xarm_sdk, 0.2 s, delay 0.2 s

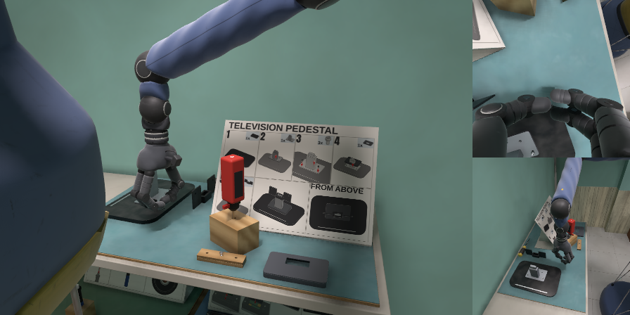R 707 -19 891, -4 1 -100, -81 58 4, 0, tips 0 -12 157, 15 8 159, -15 9 159. Base. Camera -116 -339 1290, 95 13 -29, 13 -99 -1
arm.set_servo_cartesian([707.2, -19.1, 891.0, 177.8, -0.6, -125.4])
arm.set_gripper_position(0)
arm.move_thumb(0.0, -11.9, 157.3)
arm.move_index(15.2, 7.5, 158.6)
arm.move_middle(-15.2, 9.3, 159.4)
base.move(0.0, 0.0, 0.0)

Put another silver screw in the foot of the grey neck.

arm.set_servo_cartesian([802.3, 11.3, 886.8, 177.9, -0.4, -120.7])
arm.move_thumb(0.0, -11.6, 157.2)
arm.move_index(15.2, 7.4, 158.7)
arm.move_middle(-15.2, 7.7, 158.7)
